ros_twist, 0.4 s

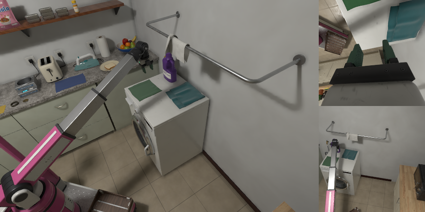R 478 910 1165, 7 7 -100, 70 71 10, 52. Camera 915 -167 1860, -24 69 -68, 96 25 -9

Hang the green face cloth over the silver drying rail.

twist: {linear: {x: -0.052, y: 0.134, z: -0.178}, angular: {x: -0.05, y: 0.06, z: 0.02}}
gripper: {position: 0.055}
